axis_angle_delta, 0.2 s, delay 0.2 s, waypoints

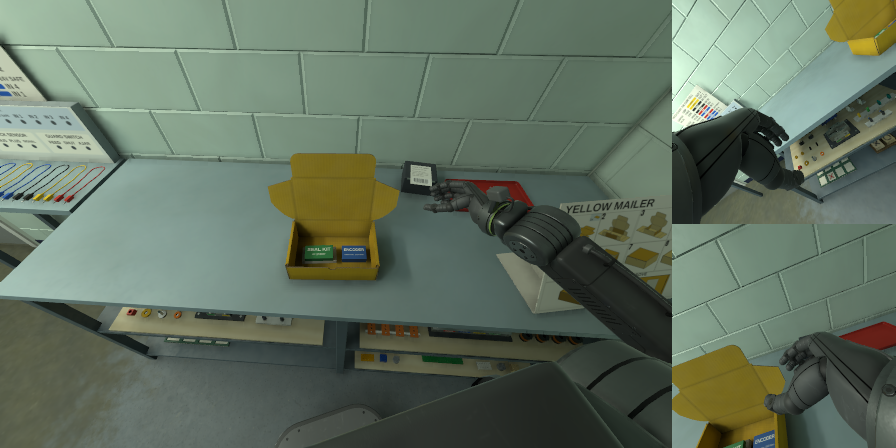R 449 -322 1098, 59 64 -48, 73 -68 0, 43, tips 12 11 104, 17 67 105, 3 67 105, -11 68 102, -23 70 92. L 273 502 1031, 21 -5 -98, -95 22 -22, 44, tips 12 -11 105, 18 -67 106, 4 -68 105, -10 -68 102, -23 -70 92. Base. Head -15 49. Camera 125 -21 1465, 63 -17 -75, -27 -96 0

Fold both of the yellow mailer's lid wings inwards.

right position: 0.0 0.1 0.0; gripper: 4.3; thumb: 0.1 0.1 0.0; index: 0.0 0.0 0.0; middle: 0.0 -0.1 0.0; ring: 0.0 0.0 0.0; little: 0.0 -0.1 0.0
left position: 11.8 -2.6 -1.4; rotation: -0.51 -0.74 0.44 7.7; gripper: 4.5; thumb: 0.0 0.0 0.0; index: 0.0 0.0 0.0; middle: 0.0 0.0 0.0; ring: 0.0 0.0 0.0; little: 0.0 -0.1 0.0
base: 0.0 0.0 0.0
head: 1.0 -0.1
